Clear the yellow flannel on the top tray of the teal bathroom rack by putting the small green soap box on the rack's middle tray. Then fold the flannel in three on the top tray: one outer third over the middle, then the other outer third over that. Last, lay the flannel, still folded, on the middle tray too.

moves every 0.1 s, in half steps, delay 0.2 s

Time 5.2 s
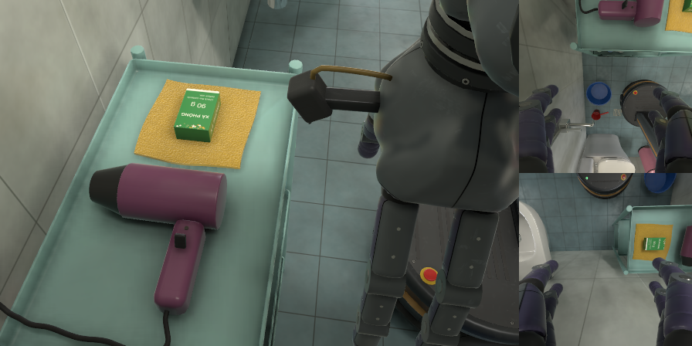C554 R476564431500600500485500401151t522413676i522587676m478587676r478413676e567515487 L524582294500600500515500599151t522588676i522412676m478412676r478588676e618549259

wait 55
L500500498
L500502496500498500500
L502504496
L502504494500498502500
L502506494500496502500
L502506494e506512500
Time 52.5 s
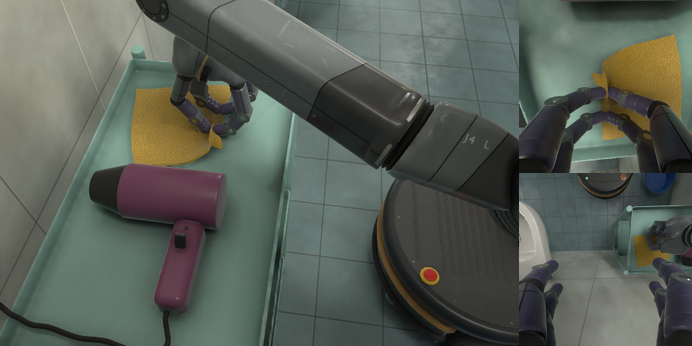C554 R476564431500600500485500401151t522413676i522587676m478587676r478413676e567516486 L479634375493600502403493522001t522512673i522492671m478493671r478507671e563584305

Li500525487m500523488
hold
hold
L504504498502504500500
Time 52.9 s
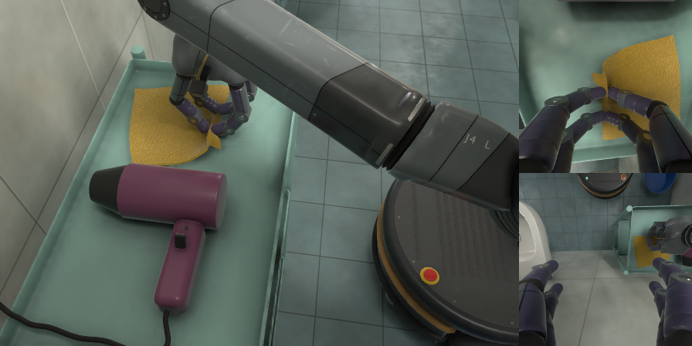C554 R476564431500600500485500401151t522413676i522587676m478587676r478413676e567516486 L478634375492600501403492522001t522512674i522492672m478494671r478507671e563584305

L510504494502508500500r500477488
L514504492500510500500
L514506492500510500500
L514506492500508498500
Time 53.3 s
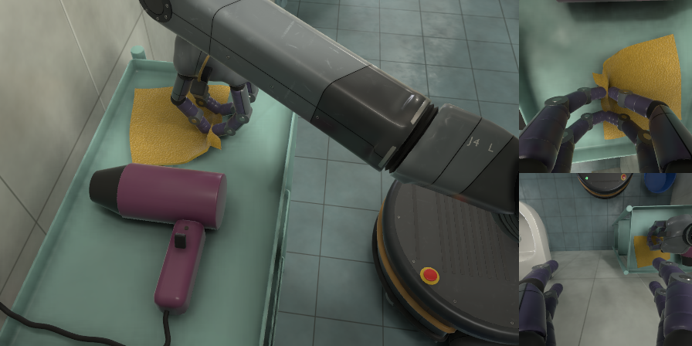C554 R476564431500600500485500401151t522413676i522587676m478587676r478413676e567516486 L479634374492600502403491524001t522512674i522492672m478494672r478507671e564584303

L514504494500508498500
L514506494500510498500
L514506492500510498500
L514504492500510500500
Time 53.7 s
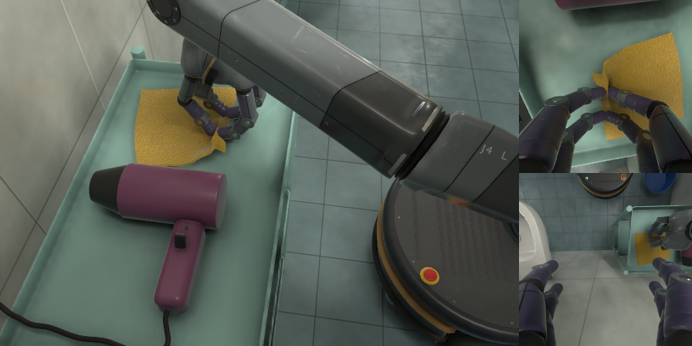C554 R476564431500600500485500401151t522413676i522587676m478587676r478413676e567516486 L482634373492600502405491531001t522512674i522492672m478494672r478507672e565584301

L514504492500510500500
L514506492502508498500
L512504494502508498500
L508500496t500486494i500518493m500515493r500484493
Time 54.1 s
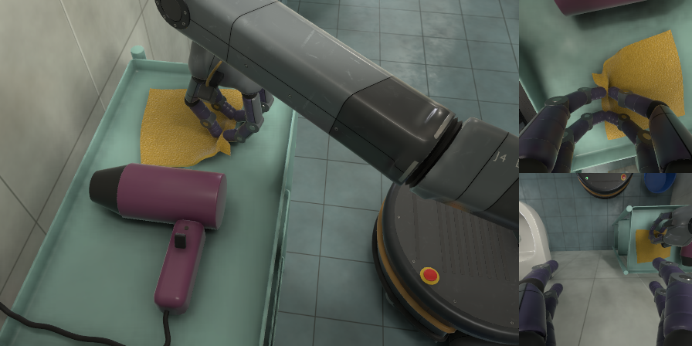C554 R476564431500600500485500401151t522413676i522587676m478587676r478413676e567516486 L484634371491600503408491538001t522512674i522492672m478494672r478507672e567583298

L506494498500500498500t500499499i500501500m500499500r500501500
L510482504500490498500t500510502i500486504m500484504r500515504
L514476508498478496500t500507502i500487504m500487504r500513504
L514478506498472494500t500516502i500478503m500481503r500519503
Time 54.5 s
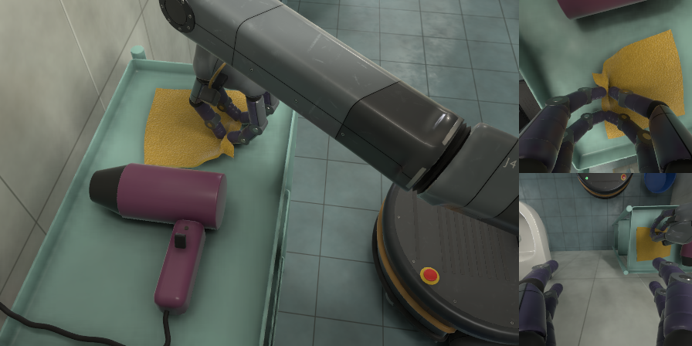C554 R476564431500600500485500401151t522413676i522587676m478587676r478413676e567516486 L486633371492600504409492541002t522513674i522492673m478493672r478507672e568583296

L510484502498474496500i500486501m500487501r500514501
L504490500500484498500t500508500
Li500497500m500495500
hold
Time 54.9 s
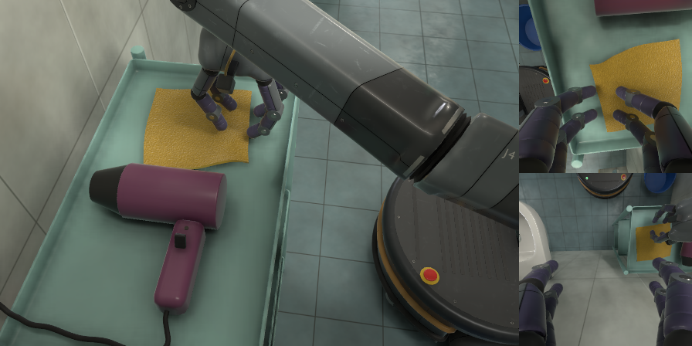C554 R476564431500600500485500401151t522413676i522587676m478587676r478413676e567516486 L489629371495600501403495524036t522528676i522473676m478475676r478525676e567583297

hold
hold
hold
hold
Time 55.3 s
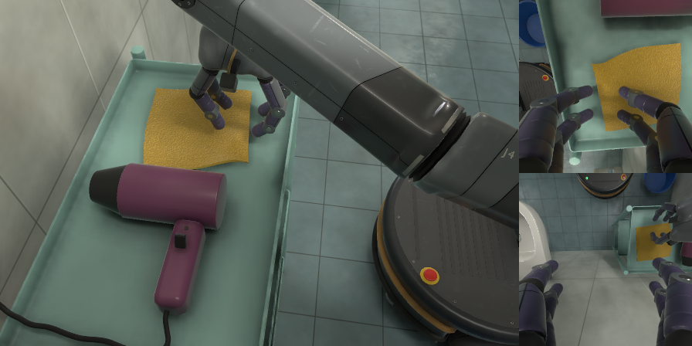C554 R476564431500600500485500401151t522413676i522587676m478587676r478413676e567516486 L489628371495600502402495521041t522530676i522470676m478470676r478530676e567583298

hold
hold
hold
hold
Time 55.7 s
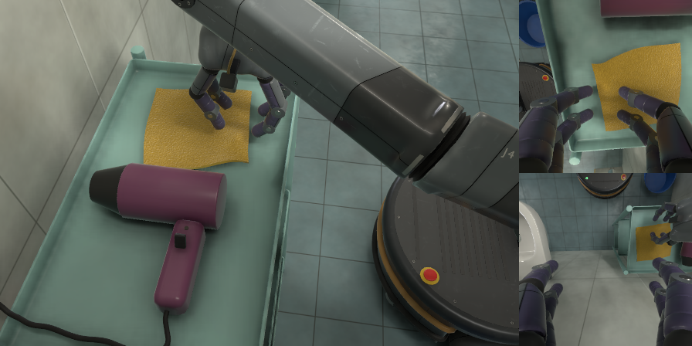C554 R476564431500600500485500401151t522413676i522587676m478587676r478413676e567516486 L489628371495600501402495521041t522530676i522470676m478470676r478530676e567583298

hold
hold
hold
hold
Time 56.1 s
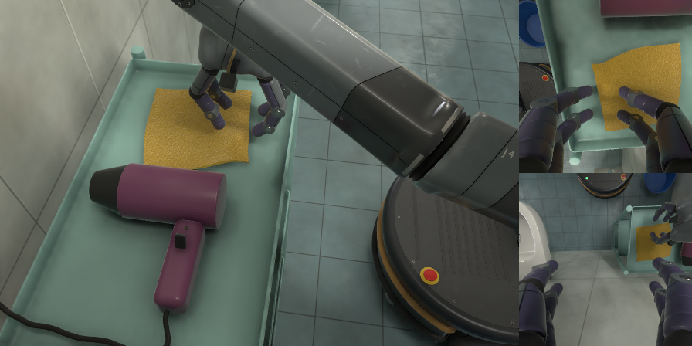C554 R476564431500600500485500401151t522413676i522587676m478587676r478413676e567516486 L489628371495600501402495521041t522530676i522470676m478470676r478530676e567583298

hold
hold
hold
hold
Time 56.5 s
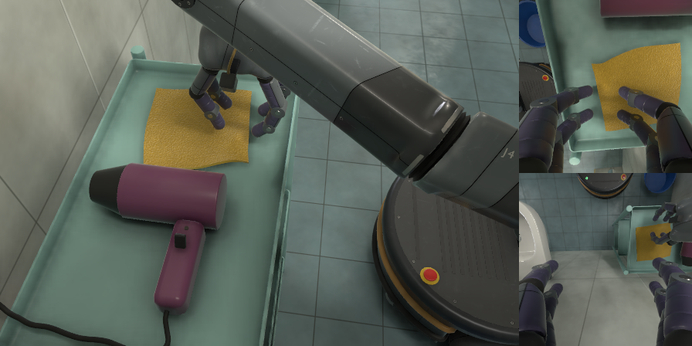C554 R476564431500600500485500401151t522413676i522587676m478587676r478413676e567516486 L489628371495600501402495521041t522530676i522470676m478470676r478530676e567583298

hold
hold
hold
hold
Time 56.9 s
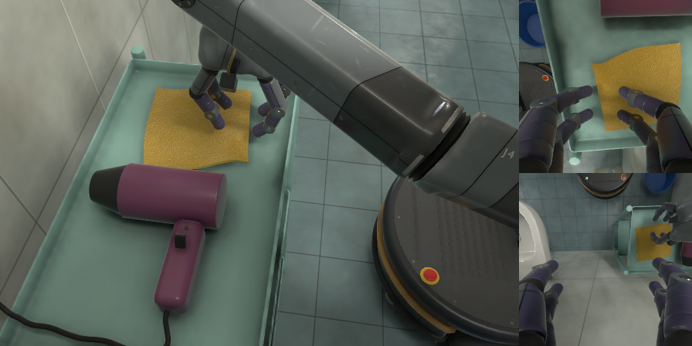C554 R476564431500600500485500401151t522413676i522587676m478587676r478413676e567516486 L489628371495600501402495521041t522530676i522470676m478470676r478530676e567583298

hold
hold
hold
hold
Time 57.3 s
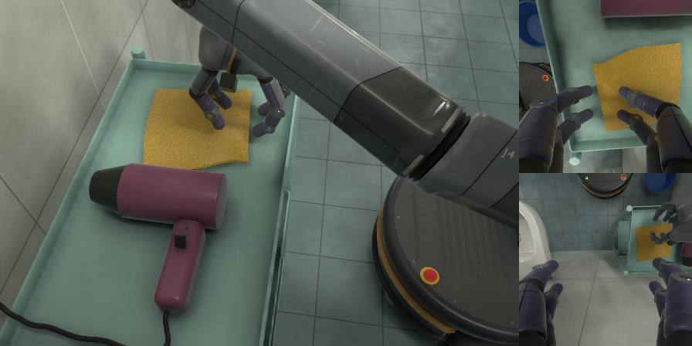C554 R476564431500600500485500401151t522413676i522587676m478587676r478413676e567516486 L489628371495600501402495521041t522530676i522470676m478470676r478530676e567583298

hold
hold
hold
hold
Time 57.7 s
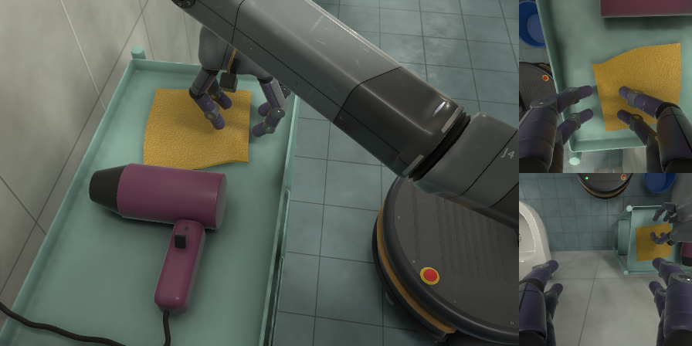C554 R476564431500600500485500401151t522413676i522587676m478587676r478413676e567516486 L489628371495600501402495521041t522530676i522470676m478470676r478530676e567583298

L498504504500492500500
L496508508500484498500
L496512510500480498500
L494516510500478500500
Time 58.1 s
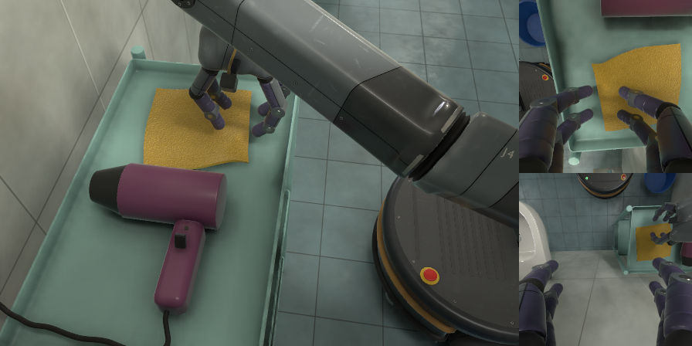C554 R476564431500600500485500401151t522413676i522587676m478587676r478413676e567516486 L489629372495600501402495519041t522530676i522470676m478470676r478530676e567583298

L496522508500482500500
L498522504500488500500e500514512
L498514502
Lt500499500i500501500m500501500r500499500
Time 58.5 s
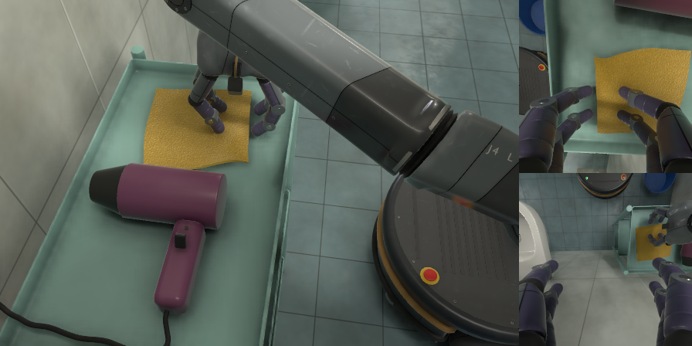C554 R476564431500600500485500401151t522413676i522587676m478587676r478413676e567516486 L488632374496600501400496504041t522530676i522470676m478470676r478530676e566585301

Lt500496499i500506499m500506499r500495499
L498508500t500492498i500511497m500511497r500490497
L496506500t500488496i500517495m500517495r500484495
Lt500487496i500517494m500517494r500483495
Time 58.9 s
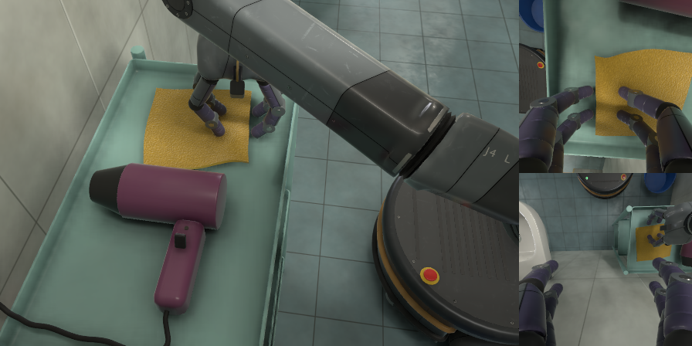C554 R476564431500600500485500401151t522413676i522587676m478587676r478413676e567516486 L488633374496600501400496502039t522529676i522471676m478471676r478529676e566586301

L498504500i500512497m500512497
Lt500495500i500505500m500505500r500494500
L498500500t500500502i500499502m500500502r500500502
L496500500500500502500t500501502i500497502m500498502r500501502
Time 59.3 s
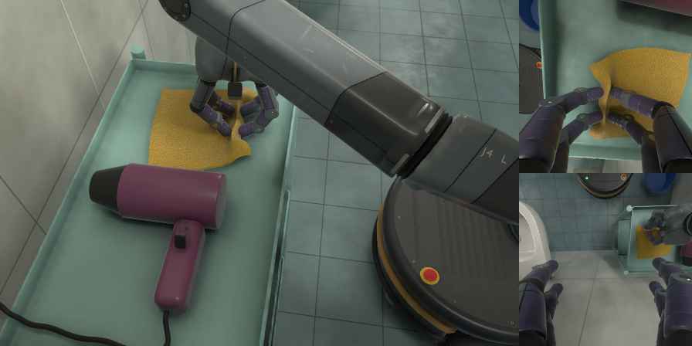C554 R476564431500600500485500401151t522413676i522587676m478587676r478413676e567516486 L487634374496600501400496502006t522515672i522489670m478488670r478512671e566586302

L496502500t500503502i500496502m500497502r500504502
L496502500t500505502i500493503m500494502r500506502
L496502500t500506503i500492503m500493503r500508503
L496504500t500504502i500496502m500497502r500504502
